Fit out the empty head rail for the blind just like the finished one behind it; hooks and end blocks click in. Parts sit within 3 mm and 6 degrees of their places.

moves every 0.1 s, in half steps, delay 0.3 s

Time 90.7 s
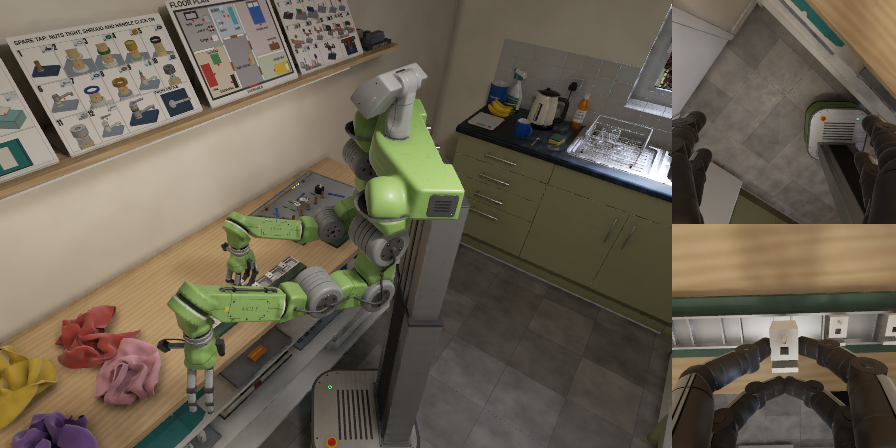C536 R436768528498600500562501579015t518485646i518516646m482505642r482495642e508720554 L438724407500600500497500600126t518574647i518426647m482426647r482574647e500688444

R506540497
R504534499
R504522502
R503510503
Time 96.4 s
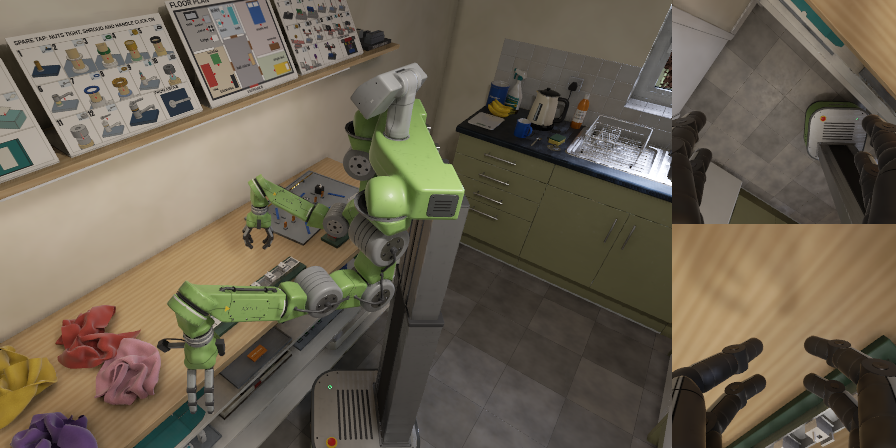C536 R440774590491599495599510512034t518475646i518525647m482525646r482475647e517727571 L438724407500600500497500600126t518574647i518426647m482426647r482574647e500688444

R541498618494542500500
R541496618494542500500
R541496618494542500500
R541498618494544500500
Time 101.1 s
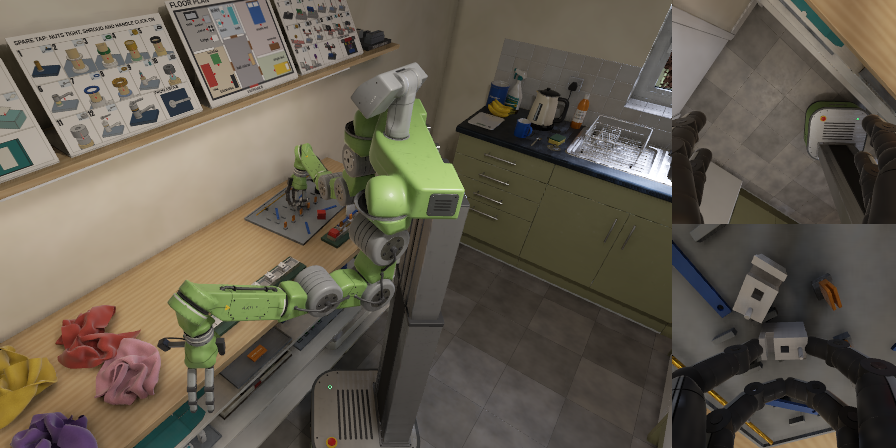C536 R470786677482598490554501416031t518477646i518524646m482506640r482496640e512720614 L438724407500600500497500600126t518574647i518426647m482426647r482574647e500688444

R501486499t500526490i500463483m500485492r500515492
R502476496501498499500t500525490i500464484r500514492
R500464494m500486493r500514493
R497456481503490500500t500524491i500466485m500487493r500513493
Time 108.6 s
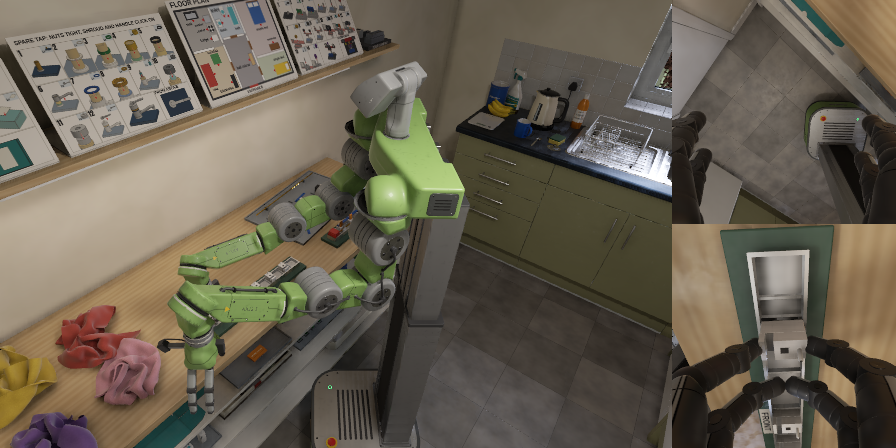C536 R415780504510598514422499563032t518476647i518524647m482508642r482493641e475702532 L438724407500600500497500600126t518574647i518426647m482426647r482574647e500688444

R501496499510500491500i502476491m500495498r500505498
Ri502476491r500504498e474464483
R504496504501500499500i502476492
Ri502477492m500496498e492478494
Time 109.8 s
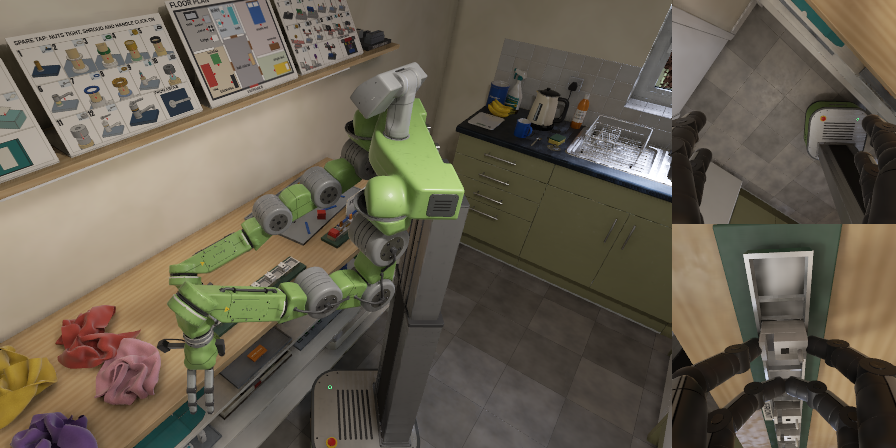C536 R415781503519596523422500563032t518476647i518524647m482507641r482494641e465690524 L438724407500600500497500600126t518574647i518426647m482426647r482574647e500689444

Ri502477492e496488498
R501498501500500500500i502476491r500504498e500502500
Ri502476492
Ri502478492
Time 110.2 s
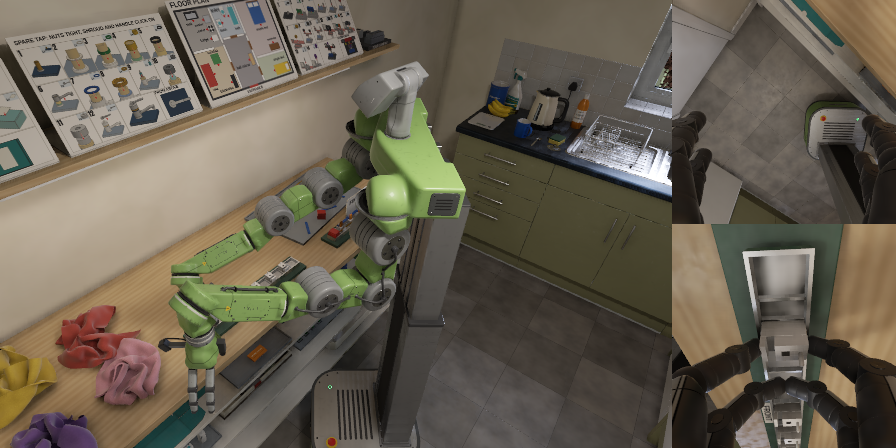C536 R415782503518596522422500563032t518477647i518525647m482507641r482494641e466692525 L439724407500600500497500600126t518574647i518426647m482426647r482574647e500689444

Ri502478492
Ri502478492
Ri502478492
Rt500514495i502479493m500497499r500502499
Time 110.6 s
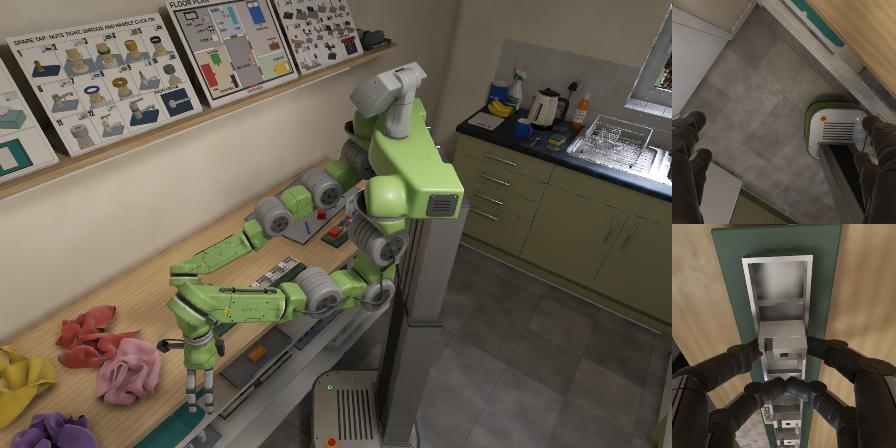C536 R414782503518596522422500563028t518479646i518523646m482507641r482495641e466692525 L438724406500600500497500600126t518574647i518426647m482426647r482574647e500689444

R504500504496500501500t500513495i502480493m500498499
R508502509491502505500i502481493r500501499
R512504513487502507500i501481494e540558534
R512504513488502505500i501481493
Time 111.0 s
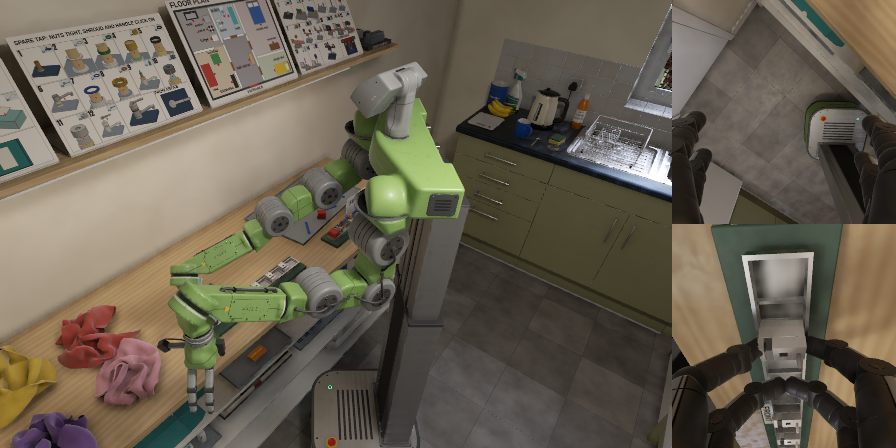C536 R414782503518596522422500563029t518478646i518523647m482507642r482494641e466692525 L438724407500600500497500600126t518574647i518426647m482426647r482574647e500689444

R508504509i501480493r500502499
R506504503i501479493m500497499r500503499
R503504500t500514495i501479493
Ri501479493m500496499r500504499
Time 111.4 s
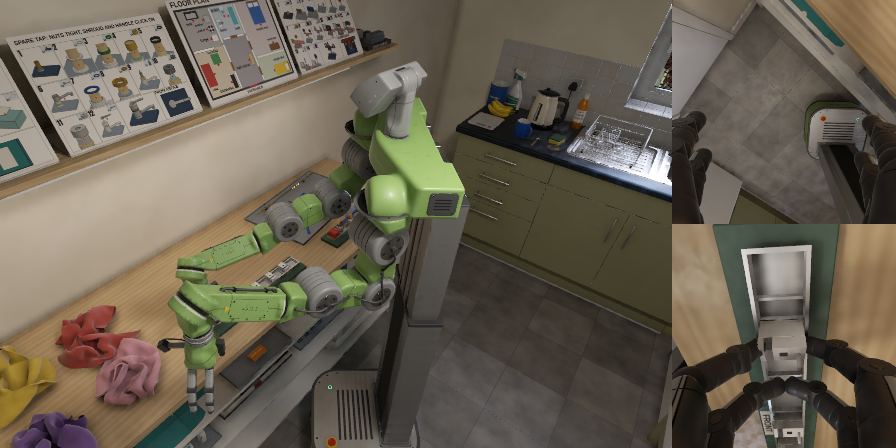C536 R415783504514598514423502564029t518478646i518523647m482507642r482494641e473702531 L438724407500600500497500600126t518574647i518426647m482426647r482574647e500688444

Ri501479493
hold
R503498503500500500500
hold
hold
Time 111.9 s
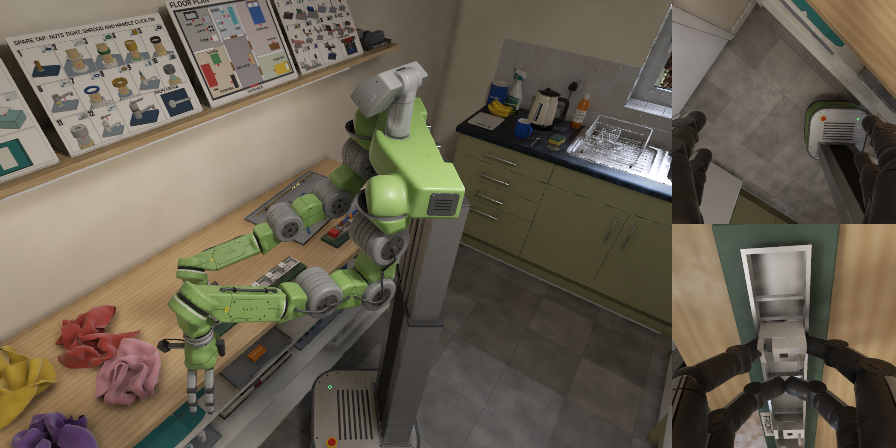C536 R415783504514598514423502564030t518478646i518523647m482507642r482494642e473702531 L438724407500600500497500600126t518574647i518426647m482426647r482574647e500689444

hold
R503498503
hold
hold
hold
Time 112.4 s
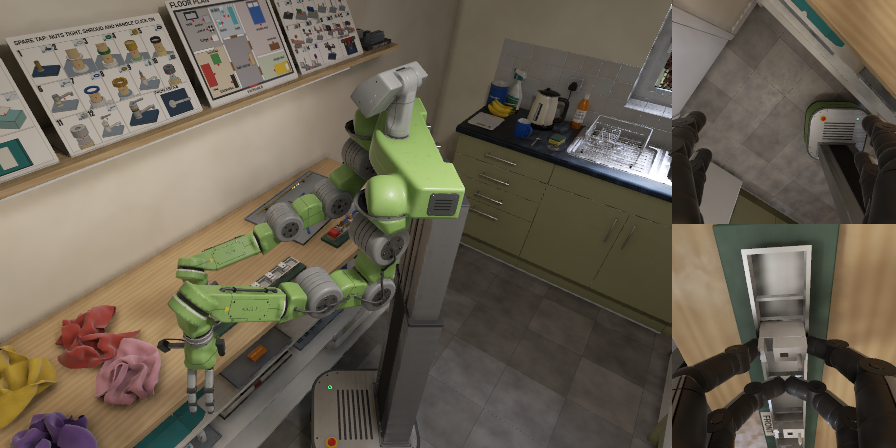C536 R415783504514598515423502564031t518476646i518524647m482507642r482494642e473702531 L438724407500600500497500600126t518574647i518426647m482426647r482574647e500688444

R503498503
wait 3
Rt501515495i500480493m500497498r500503498
Rt500507498i500491497m500499499r500501499
Rt500499500i500500501m500501500r500499500
Ri500501500
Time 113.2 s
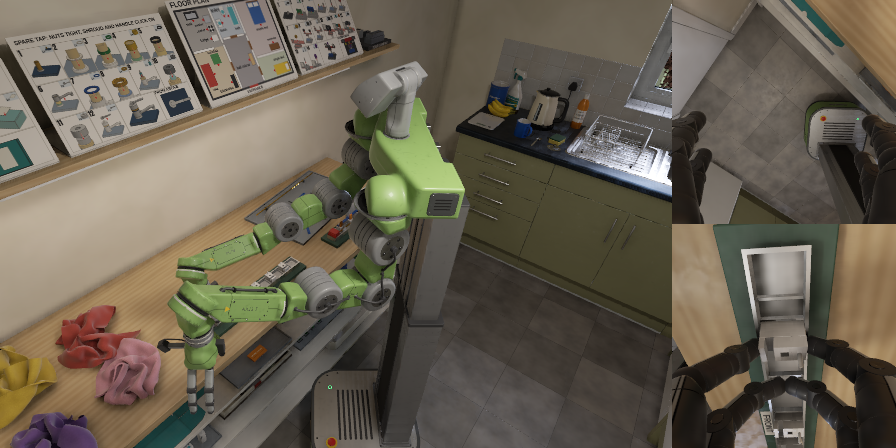C536 R415783504514598515423502564032t518476647i518524647m482507642r482494642e473702531 L438724407500600500497500600126t518574647i518426647m482426647r482574647e500688444

Rt500498500i500501500m500502500r500498500
Ri500502499m500502500r500498500
Rt500497500i500504500m500504501r500496501
Rt500491499i500508499m500518503r500481503
Rt500492500i500506500m500519504r500480504
Rt501496500i500503500m500517503r500481504
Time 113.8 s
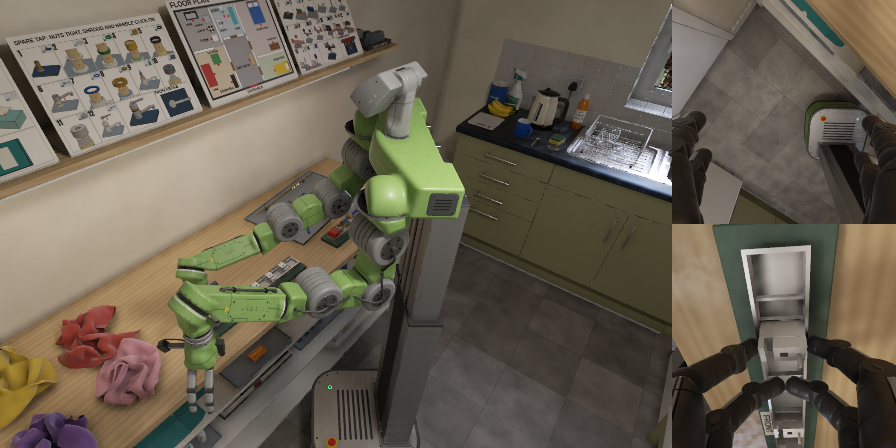C536 R415783504514598515423502564037t518473647i518526647m482509642r482492642e473702531 L438724407500600500497500600126t518574647i518426647m482426647r482574647e500688444

Rt501502500m500510502
R506496503r500494501
R507492505t500502500
R507480507m500502500
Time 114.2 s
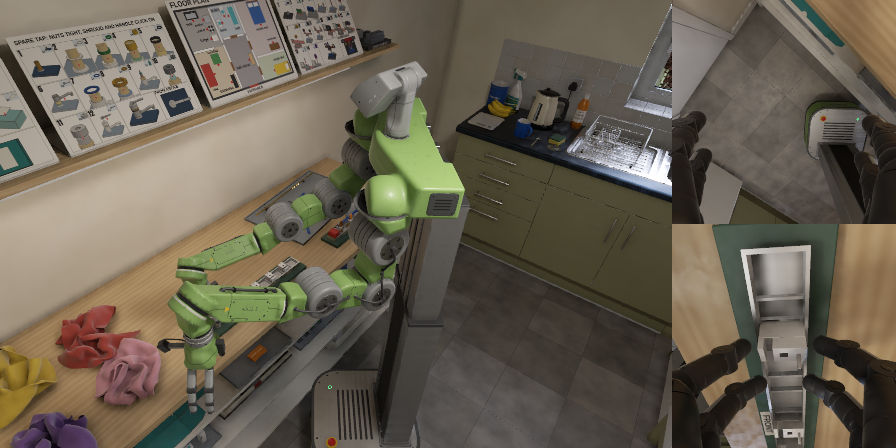C536 R415783504514598515423502564051t518465647i518532647m482524645r482476645e473702531 L438724407500600500497500600126t518574647i518426647m482426647r482574647e500688444

R505466512500504500500
R510462526501514501500
R516464547503526506500
R524476573504542507500
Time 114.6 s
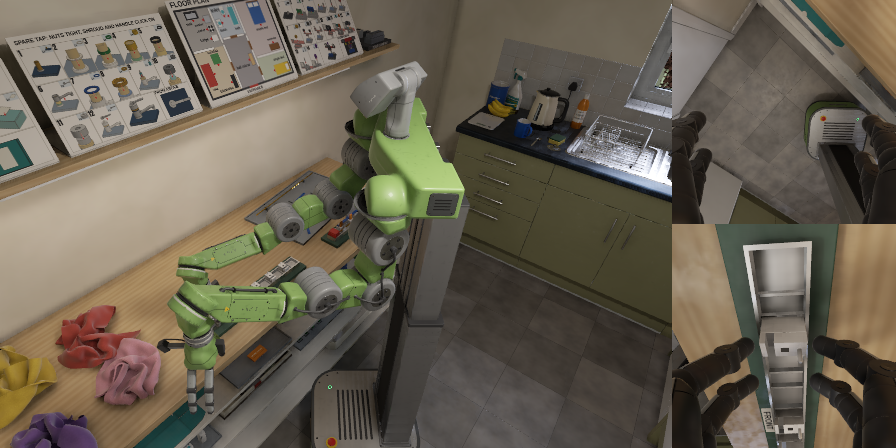C536 R416781504514598515423501564048t519468647i518532647m482531647r482469646e474702532 L438724407500600500497500600126t518574647i518426647m482426647r482574647e500688444

R532486596505556509500
R538496612507566510500
R542500619508570512500
R542500619507572510500
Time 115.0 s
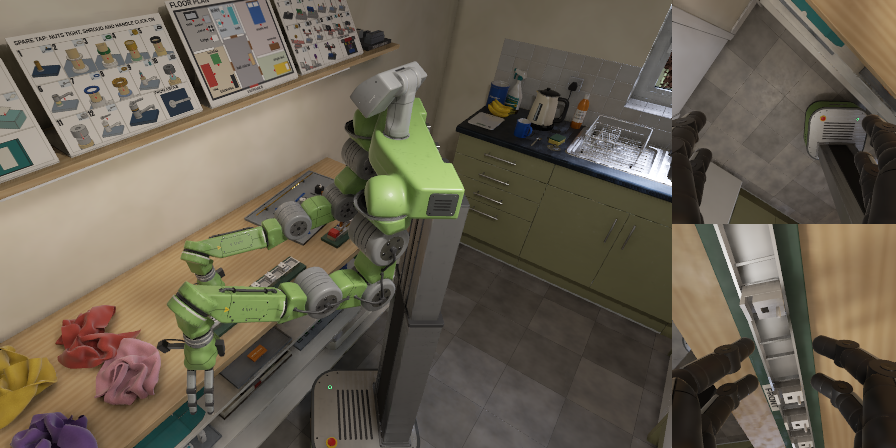C536 R418774511513598513433499574048t518468647i518532647m482532646r482468646e481706539 L438724406500600500497500600126t518574647i518426647m482426647r482574647e500688444

R539500619508572509500
R538502620508574509500
R539504622507574510500
R540504621505572509500
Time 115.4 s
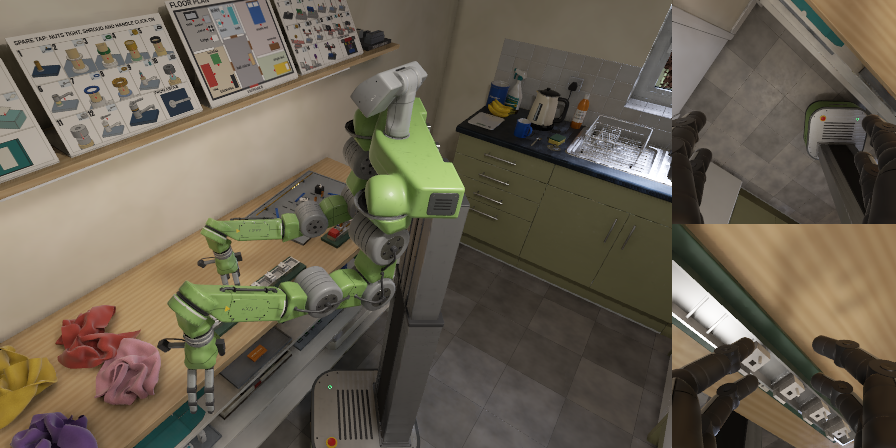C536 R427773538510599511482491598048t518468647i518532647m482532646r482468646e495714553 L438724407500600500497500600126t518574647i518426647m482426647r482574647e500688444

R540504621505572509500
R539502619505574509500
R538502615504574507500
R536502616505572506500
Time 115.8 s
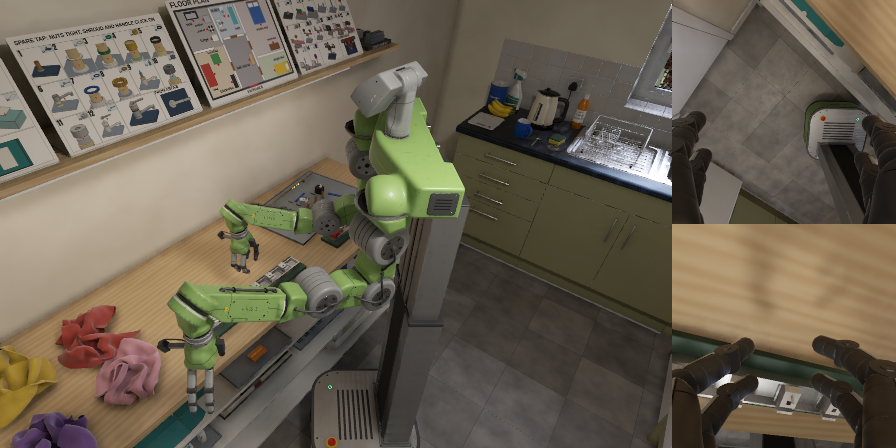C536 R435773563508599509536489593048t518468647i518532647m482532646r482468646e507719563 L438724407500600500497500600126t518574647i518426647m482426647r482574647e500688444

R538502620505572506500
R540502623504574507500
R543502621504574507500
R542502619504572507500
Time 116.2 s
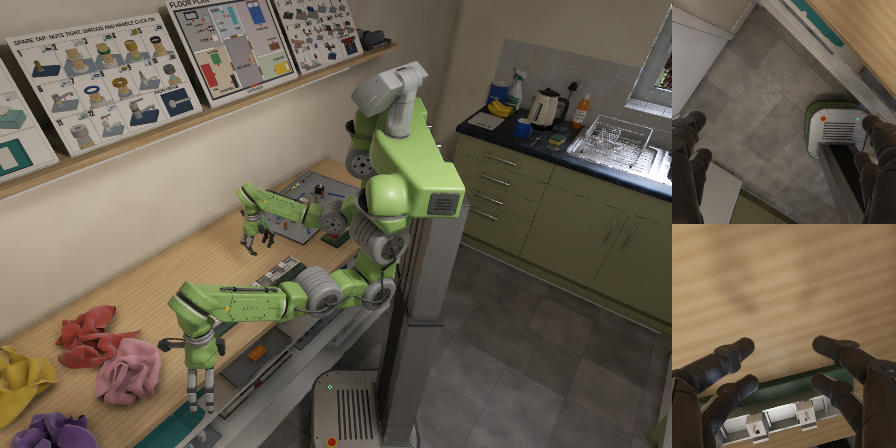C536 R443774588506600507579491560048t518468647i518532647m482532646r482468646e514723568 L438724407500600500497500600126t518574647i518426647m482426647r482574647e500689444

R538502618503572506500
R536500619503574506500
R539502619503574506500
R539504616503572506500
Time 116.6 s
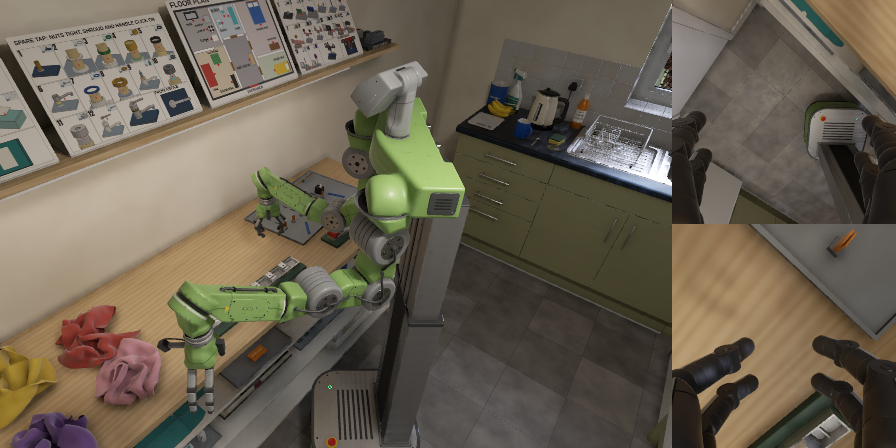C536 R451774611505600506598494517048t518468647i518532647m482532646r482468646e516725574 L438724407500600500497500600126t518574647i518426647m482426647r482574647e500689444

R539502616501572504500
R539500616501574504500
R541502618501574504500
R540504621501572504500
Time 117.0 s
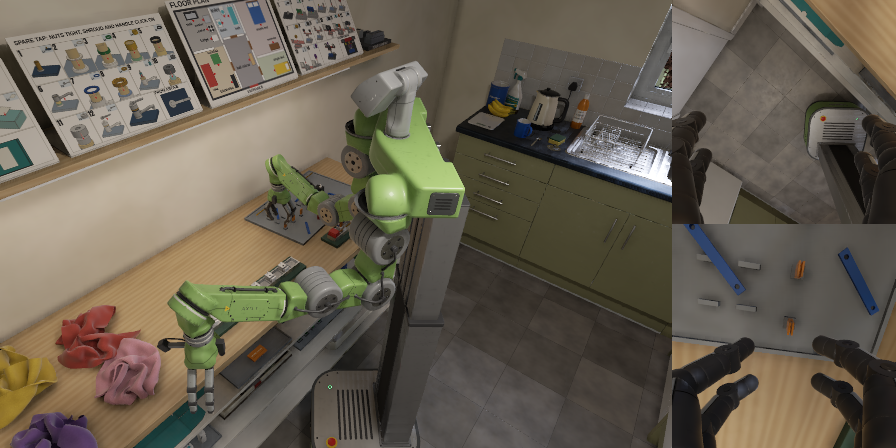C536 R460775639503600504590499457048t518468647i518532647m482532646r482468646e513726584 L438724407500600500497500600126t518574647i518426647m482426647r482574647e500689444

R542504622500572503500
R538504615500570503500
R534504605500564503500
R528506583501550501500
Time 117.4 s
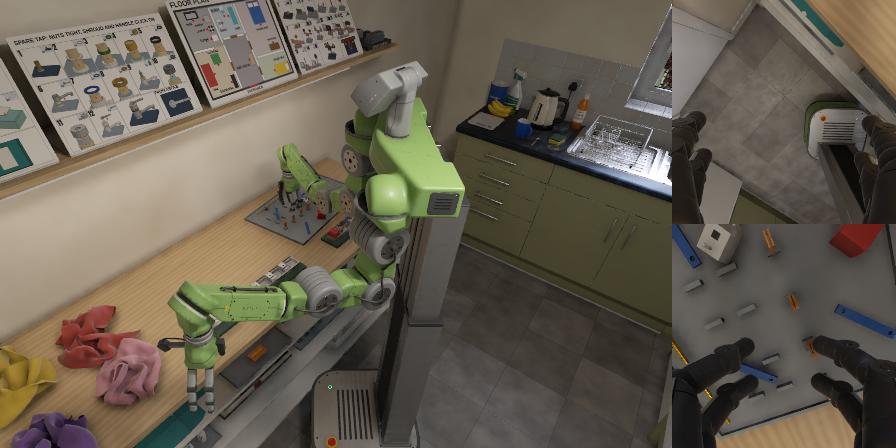C536 R468775664502600502555501417048t518468647i518532647m482532646r482468646e510723599 L438724407500600500497500600126t518574647i518426647m482426647r482574647e500689444

R523508558503536503500
R514510530503522503500
R505508512
hold
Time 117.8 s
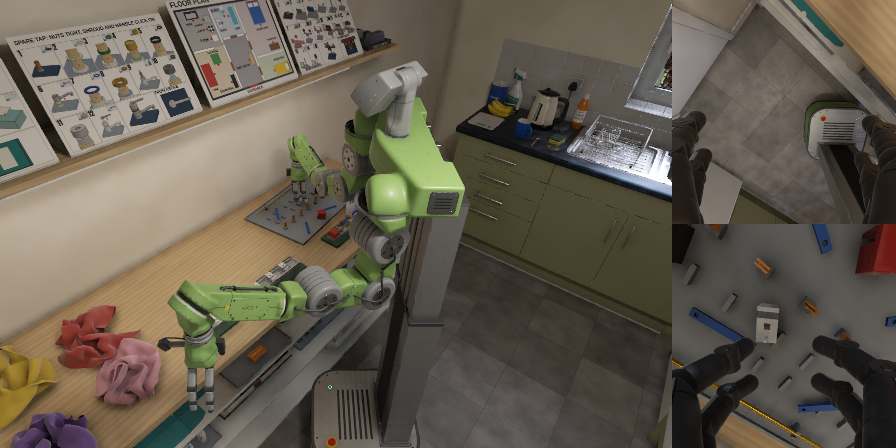C536 R475777684501600500516500401048t518468647i518532647m482532646r482468646e509716616 L438724407500600500497500600126t518574647i518426647m482426647r482574647e500689444

hold
hold
hold
hold
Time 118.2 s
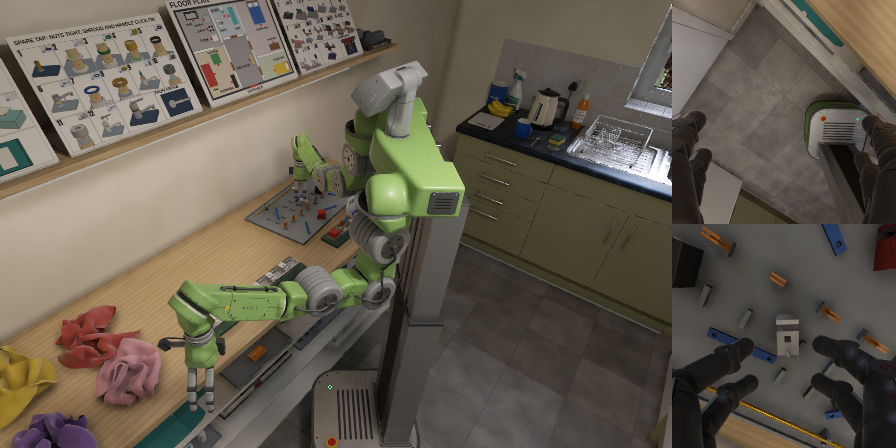C536 R477779690500600500503500400048t518468647i518532647m482532646r482468646e509715619 L438724407500600500497500600126t518574647i518426647m482426647r482574647e500689444

hold
R503498494
hold
R502498496
hold
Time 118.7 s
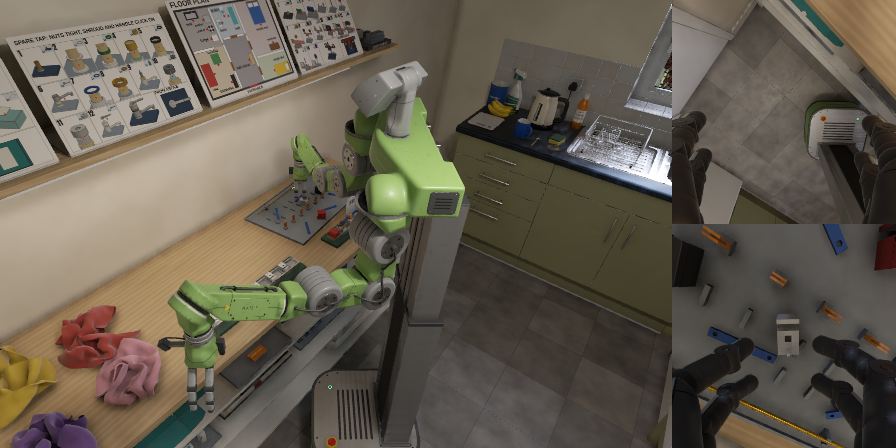C536 R477779690500600501503501400048t518468647i518532647m482532646r482468646e509715619 L438724407500600500497500600126t518574647i518426647m482426647r482574647e500689444

hold
R500506497t500503500i500497500m500497500r500503500
R499516496t500505500i500494500m500495500r500505500
R497528494t500505500
R496534496500500497500t500501500i500498499m500499500r500501500
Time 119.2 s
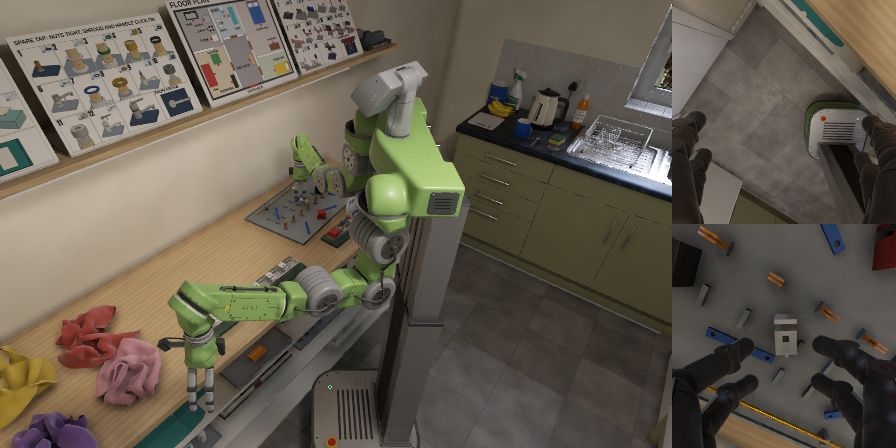C536 R477779689500600501503501400048t518468647i518532647m482532646r482468646e509715619 L438724407500600500497500600126t518574647i518426647m482426647r482574647e500689444

R497526497t500506498i500491497m500491498r500509498
R500516497t500501500i500499500m500498500r500502500
R503508497501500501500t500505499i500494499m500494499r500506499
Rt500499501i500503501m500502501r500498501
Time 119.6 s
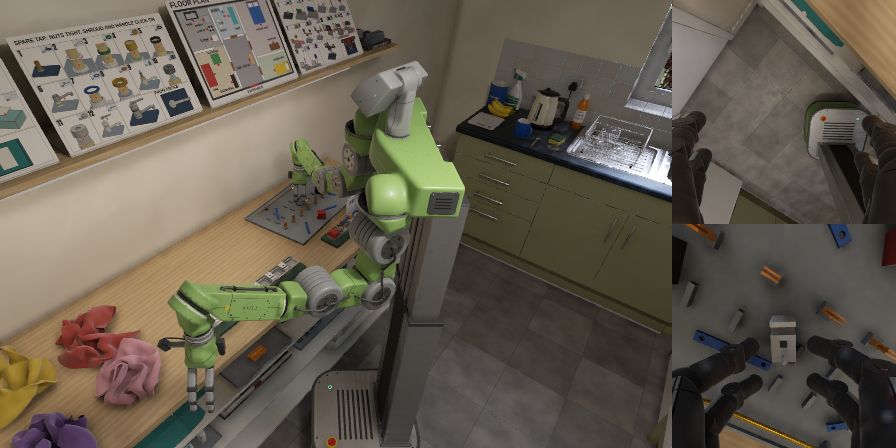C536 R476785688501600500503500400038t518473647i518527647m482528646r482472646e508716619 L438724407500600500497500600126t518574647i518426647m482426647r482574647e500689444

Rr500498501
Rt500498501
Rt500502500i500498500m500498500r500502500
Rt500508500i500492500m500492500r500508500
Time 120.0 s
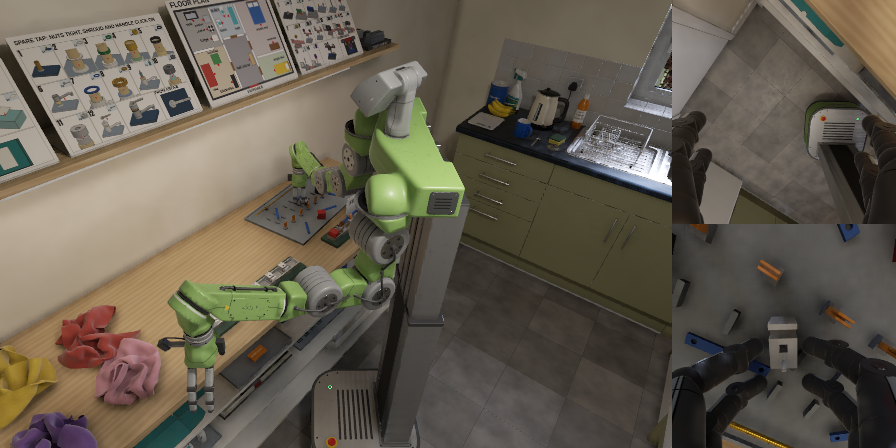C536 R476787688501600501503501400031t518476646i518523646m482523646r482477646e508716619 L438724407500600500497500600126t518574647i518426647m482426647r482574647e500689444

Rt500512500i500489500m500488500r500512500
Rt500512500i500489500m500489500r500512500
Rt500503499i500496499m500495499r500505499
Rt500512494i500481492m500483492r500517492
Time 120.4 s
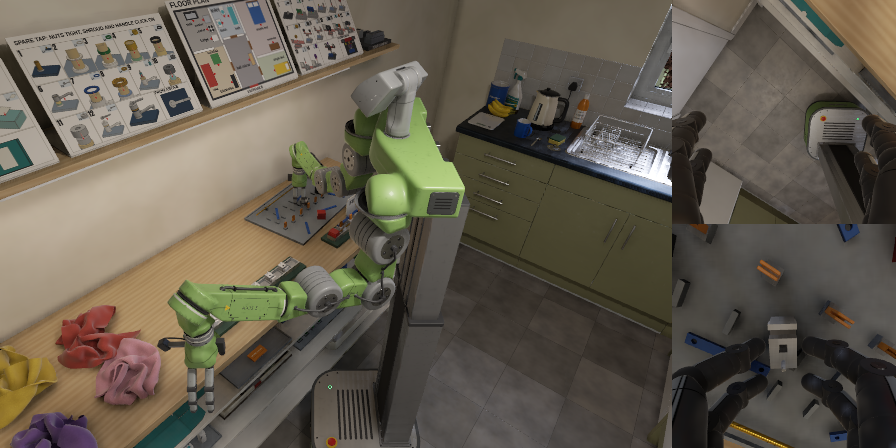C536 R476787688501600501503501400026t518479647i518521646m482521646r482479647e508717619 L438724407500600500497500600126t518574647i518426647m482426647r482574647e500689444

Rt500522487i500466481m500471482r500529482
Rt500527485i500462477m500468479r500532479
Rt500529484i500459475m500472482r500528481
hold
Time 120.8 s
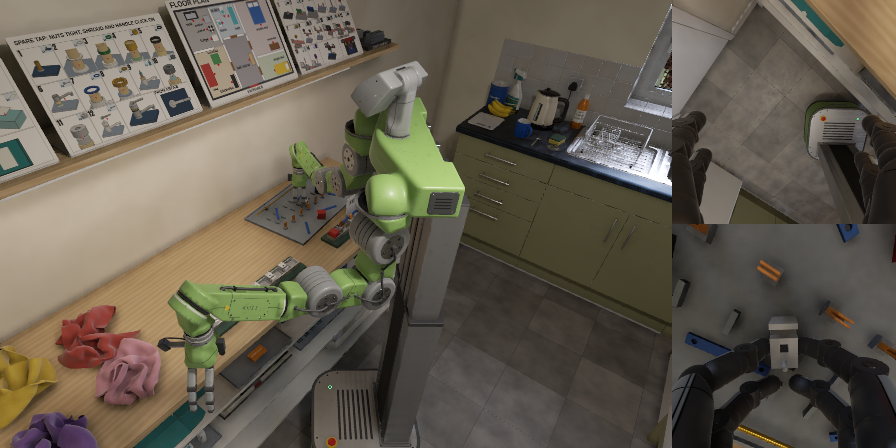C536 R476787688501600501503501400017t518484646i518517646m482508643r482493643e508717619 L438724407500600500497500600126t518574647i518426647m482426647r482574647e500689444

Rt500528485r500527482
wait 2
R501490499
R503482497
R502468496
R500458492
R493454474500502500500
